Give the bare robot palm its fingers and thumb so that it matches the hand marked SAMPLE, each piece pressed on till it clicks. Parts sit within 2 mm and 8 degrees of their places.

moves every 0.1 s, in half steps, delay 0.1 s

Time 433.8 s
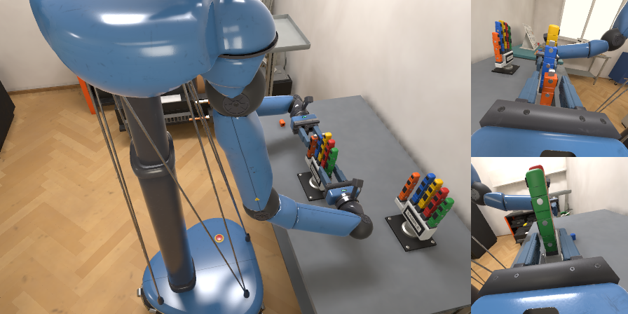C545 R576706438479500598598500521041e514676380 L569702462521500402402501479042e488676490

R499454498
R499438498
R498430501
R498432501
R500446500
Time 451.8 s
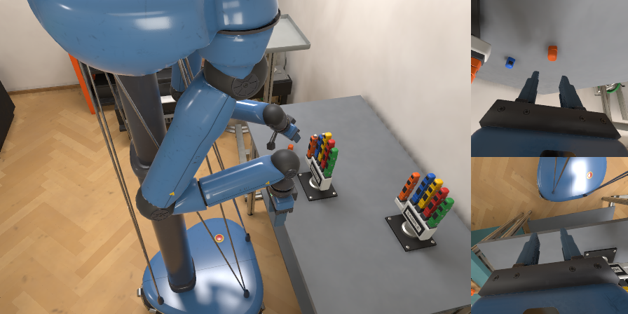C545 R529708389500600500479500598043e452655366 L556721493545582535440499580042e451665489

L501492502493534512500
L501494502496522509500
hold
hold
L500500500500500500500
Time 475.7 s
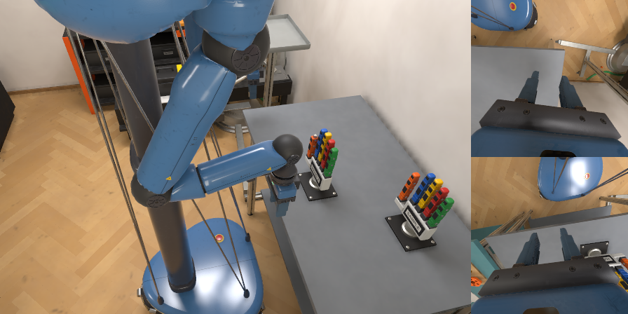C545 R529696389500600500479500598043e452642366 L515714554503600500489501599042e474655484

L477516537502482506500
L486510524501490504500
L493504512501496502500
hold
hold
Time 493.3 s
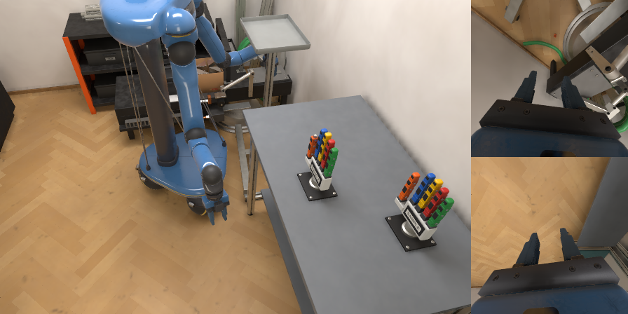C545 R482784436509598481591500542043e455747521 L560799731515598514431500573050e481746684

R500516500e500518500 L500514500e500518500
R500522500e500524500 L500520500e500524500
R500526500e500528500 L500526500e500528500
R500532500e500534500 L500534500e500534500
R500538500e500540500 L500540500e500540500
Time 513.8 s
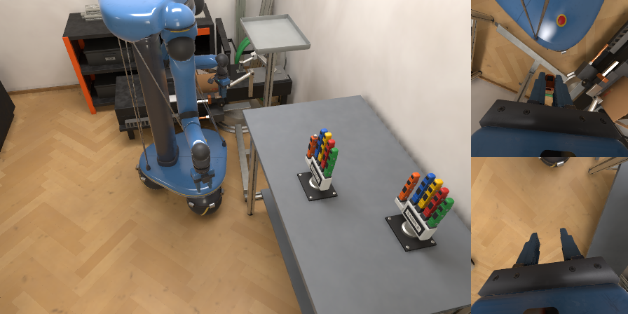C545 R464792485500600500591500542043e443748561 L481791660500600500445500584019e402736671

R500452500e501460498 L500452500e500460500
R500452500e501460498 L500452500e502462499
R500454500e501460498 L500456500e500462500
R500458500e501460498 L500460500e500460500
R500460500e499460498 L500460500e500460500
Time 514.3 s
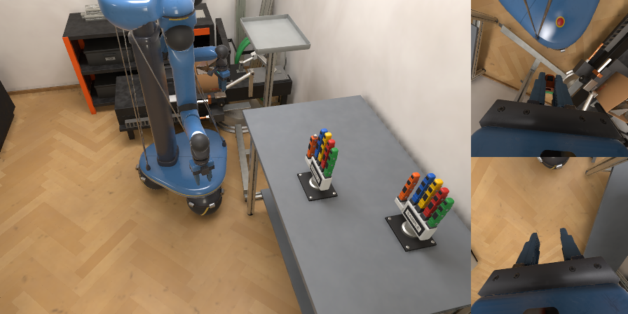C545 R464779485500600500591500542043e443737561 L481778660500600500445500584019e402725671

R500460500e499460498 L500460500e500460500
R500460500e499460498 L500458500e500460500
R500462500e499460498 L500462500e500460500
R500460500e499460498 L500460500e500460500
R500460500e499460498 L500460500e500460500
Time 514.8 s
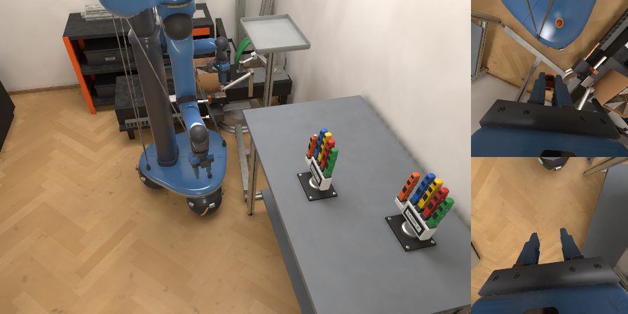C545 R464768485500600500591500542043e443726561 L481767660500600500445500584019e402714671

R500462500e499460498 L500462500e500460500
R500460500e499460498 L500460500e500460500
R500460500e499460498 L500460500e500460500
R500460500e499460498 L500460500e500460500
R500462500e500460500 L500462500e500460500
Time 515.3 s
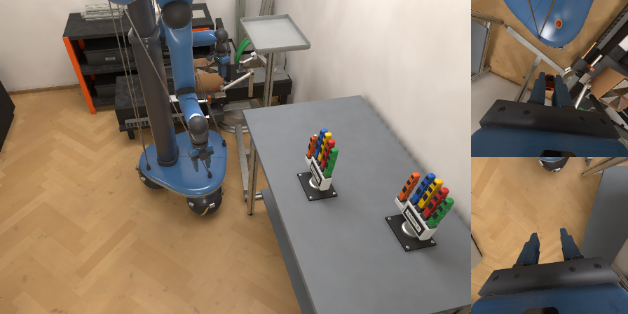C545 R464757485500600500591500542043e443715561 L481756660500600500445500584019e402703671

R500458500e499460498 L500460500e500460500
R500458500e499460498 L498458501e500460500
R500462500e499460498 L498460501e500460500
R500460500e499460498 L500460500e500460500
R500460500e500460500 L500462500e500460500
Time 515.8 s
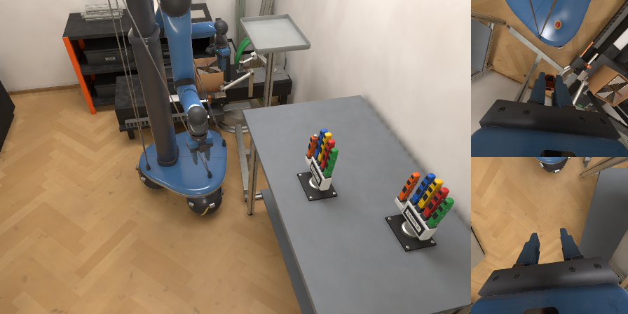C545 R464746485500600500591500542043e443704561 L481745660500600500445500584019e402691671

R500460500e500460500 L500460500e500460500
R501460502e500460500 L500458500e500460500
R500460500e499460498 L500458500e502460499
R500460500e499460498 L500460500e500460500
R498462501e500460500 L500462500e500460500
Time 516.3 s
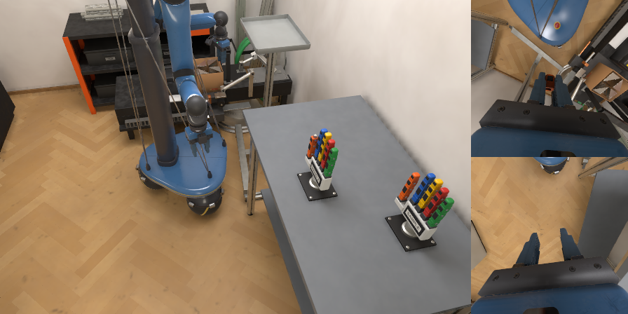C545 R464735485500600500591500542043e443692561 L481733660500600500445500584019e402680671

R498462501e500460500 L500462500e500460500
R500460500e499460498 L500462500e500460500
R500460500e501460498 L500460500e500460500
R500460500e499460498 L500458500e500460500
R500460500e499460498 L500460500e500460500
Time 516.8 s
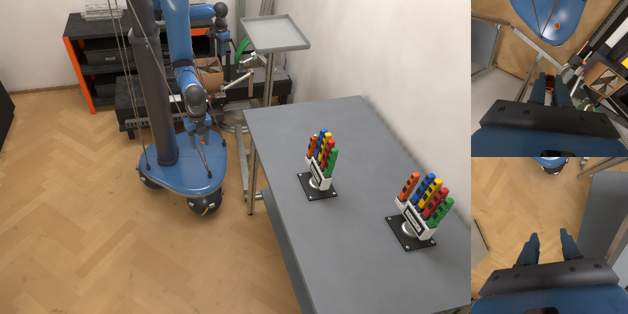C545 R464724485500600500591500542043e443681561 L481722660500600500445500584019e402669671

R500462500e499460498 L500464500e500460500
R500470500e500460500 L500470500e500460500
R500478500e500468500 L500478500e500468500
R501486502e500480500 L500484500e500480500
R501492502
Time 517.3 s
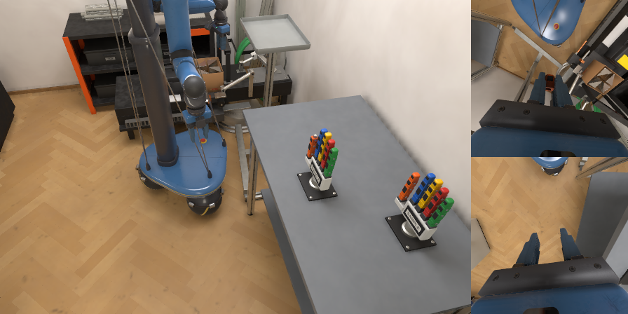C545 R464717485500600500591500542043e443672561 L481715660500600500445500584019e402660671

hold
hold
hold
B500499500
B499494501
B497487503
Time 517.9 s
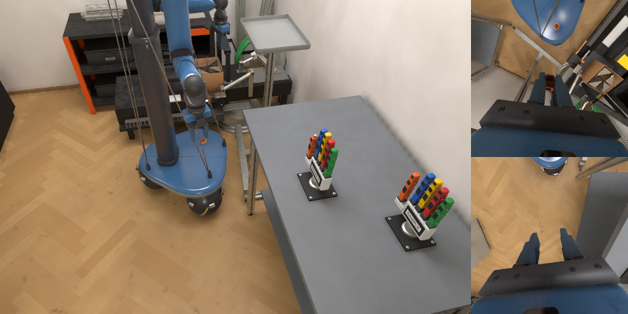C545 R464716485500600499591500542043e443672561 L481715660500600500445500584019e401660670

B495479505
B494471506
B493464507
B492460508
B492457509
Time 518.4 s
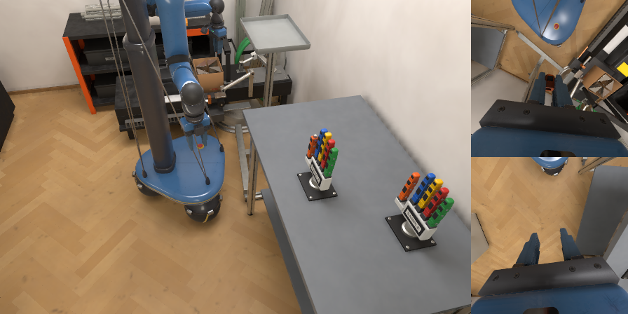C545 R463716469500600500590500544043e440672544 L476715644500600500443500582019e396660653

B492456510
B491456510
B491458509
B492461508
B494466507
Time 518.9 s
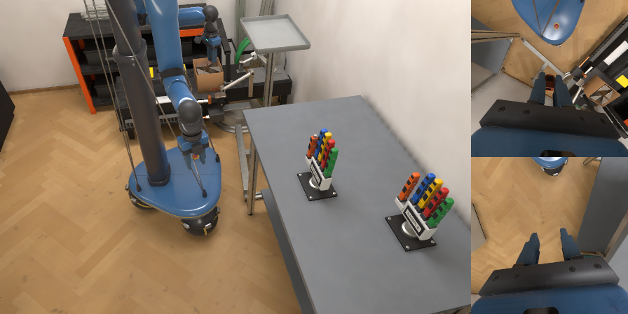C545 R463716446500600500588500547043e438672521 L469715622500600500440500580019e390660628

B495472506
B496479504
B497487502
hold
R499496504500500500500 L499500504 B501496501
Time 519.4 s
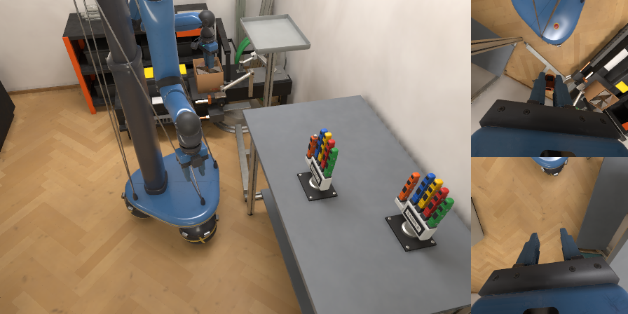C545 R463717437500600500588500548043e437672511 L467715612500600500439500579019e387660618

B502491502
B504483503
B506477504
B507470505
B508465505
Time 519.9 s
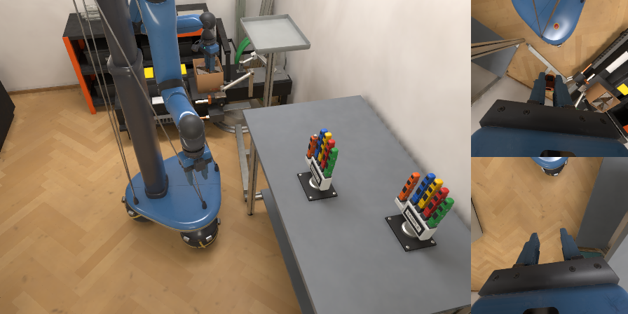C545 R468716428500600500587500549043e441672502 L469715603500600500438500579019e390660607

B510459506
B512455508
B513451509
B513447509
B514443509
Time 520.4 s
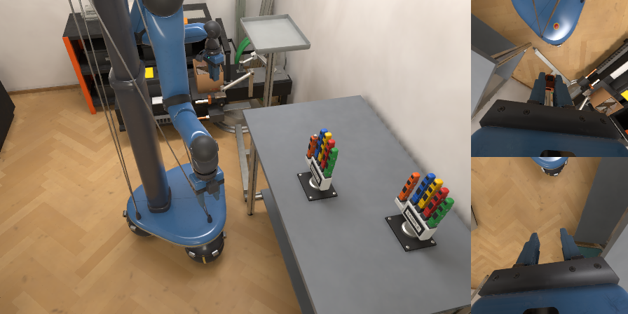C545 R480716404500600500585500552043e450672477 L476715580500600500436500577019e396660581

B515441510
B516439510
B516437510
B516436510
B516437511
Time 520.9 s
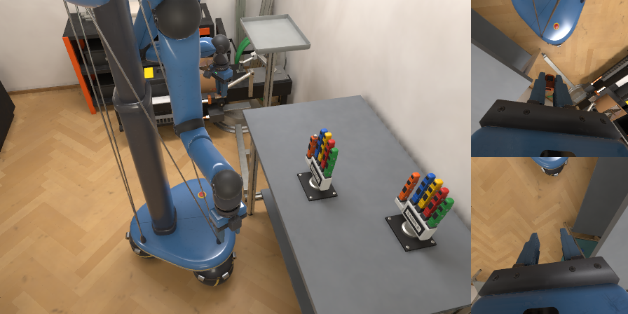C545 R497716373500600500583500555043e464672444 L486715548500600500433500574019e406660546

B516437511
B515438510
B515440509
B514443509
B513447509
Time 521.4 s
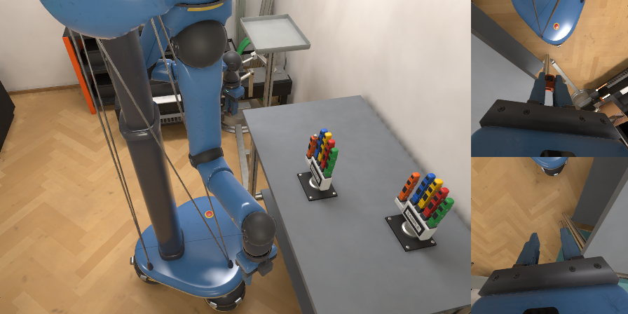C545 R514716342500600500581500559043e480672413 L497715517500600500430500571019e417660513

B513450509
B512455508
B510460507
B508465506
B507470505
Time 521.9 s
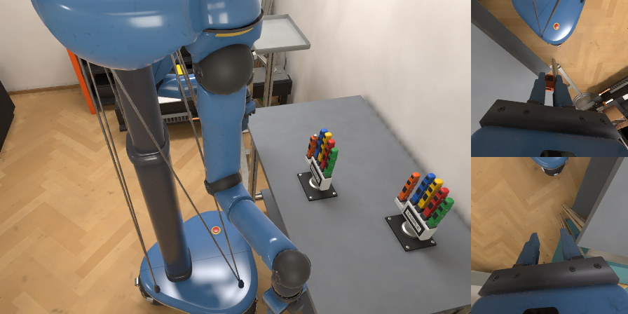C545 R528716321500600500579500561043e491672391 L506715495500600500428500569019e426660489

B506477503
B504483502
B502489502
hold
hold
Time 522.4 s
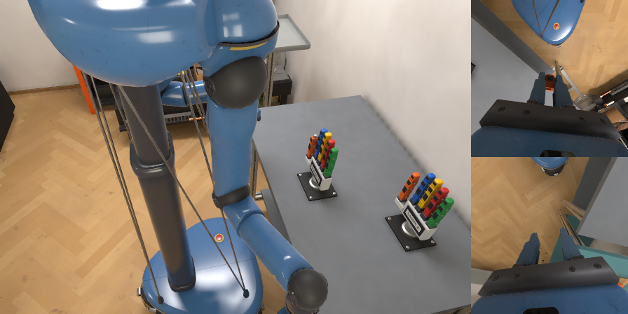C545 R533716314500600500579500562043e495672383 L509715488500600500427500569019e429660481

hold
hold
hold
hold
hold
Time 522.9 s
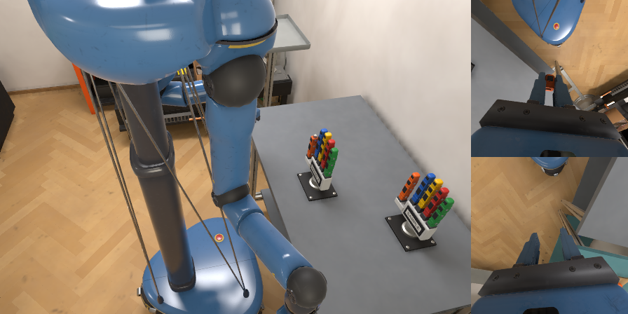C545 R533716315500600500579500562043e495672384 L509715488500600500427500569019e429660481

hold
hold
R504500507500498500500 L503502503498498501500
R512504515502498501500 L507504504497494503500
R519508526503496503500 L514506507495488505500
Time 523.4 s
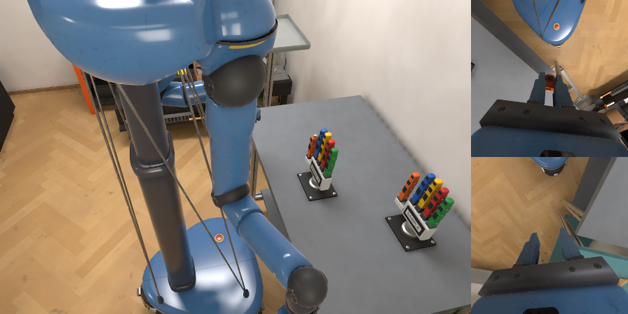C545 R534717316500600501578500562043e495672384 L509715489499600499426500567019e431661480

R526512537505492505500 L519510509493484506500
R536514551508490506500 L524512514491480506500
R541516562508486506500 L529514515490476509500
R541516568508484506500 L534516518488472509500
R540516572508482508500 L536516519486472508500
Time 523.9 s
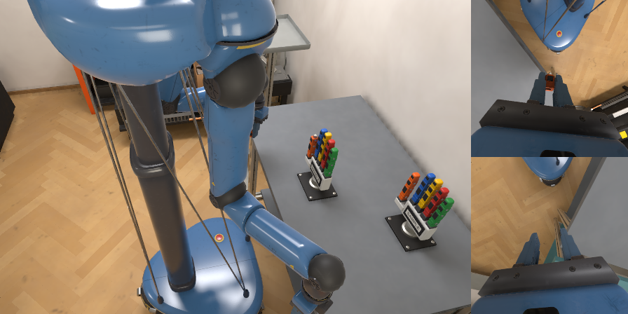C545 R543721331493600506571500571043e493672384 L517719493493599489413500550019e444666476

R538514575506480507500 L536514519485472506500
R534512574505478505500 L538514517485472506500
R528510575507478504500 L538512517483472507500
R522508577505476505500 L538510519483472505500
R514504575503472503500 L538510519485472504500
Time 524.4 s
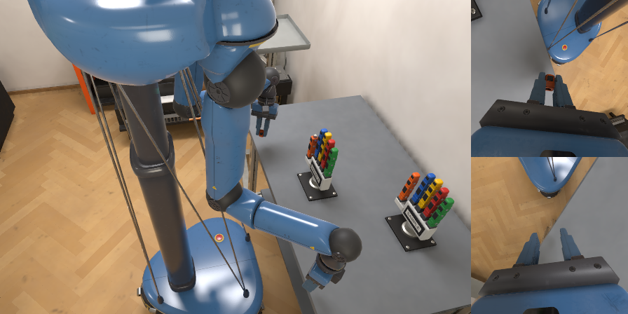C545 R552724352485599508554501584043e490672383 L527723498493595471403500525019e461671478

R507500573502472501500 L538510519485472504500
R497496569502470499500 L538508519482472501500
R488492565501470498500 L540506518482472501500
R478490559501470496500 L540506518482472501500
R473486555501468496500 L540504518481472499500
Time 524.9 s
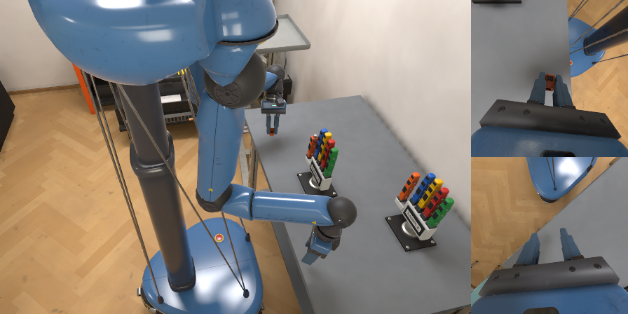C545 R550723370484599504528501596043e482671383 L538725503501589454400500498019e473672484

R468484552500468494500 L542502520481472497500
R463482547502470491500 L542500520481474497500
R457480542501470489500 L542500520480474495500
R454478537501470489500 L542498520482472494500
R451478534501472489500 L542498520482472494500
